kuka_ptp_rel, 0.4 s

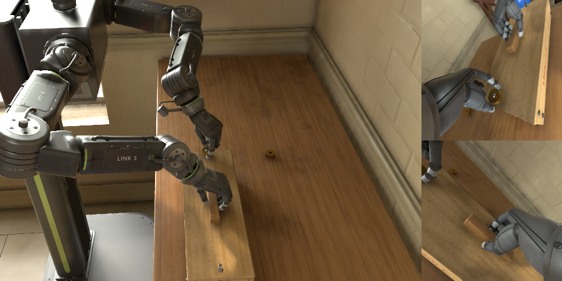R joints 51 101 -71 123 68 -35 30, 410 -411 109, 0 2 -100, 100 9 0, 17, tips 13 23 105, 18 53 105, 2 53 105, -11 51 103, -23 52 91. L joints 82 -8 -96 93 47 -69 69, 407 -225 111, 1 0 -100, -77 64 -1, 8, tips -4 -25 104, 29 -55 105, 5 -37 58, -8 -34 52, -18 -34 48. Torso joints 743. Base. Camera 349 -1167 893, 6 78 -62, 100 -7 0

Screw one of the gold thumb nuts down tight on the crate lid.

R: GRIP(1.4)
L: GRIP(19.1)
L: SET_thumb({thumb_x 17.0, thumb_y 4.0, thumb_z -0.2})
L: SET_index({index_x -15.8, index_y -3.8, index_z 0.2})
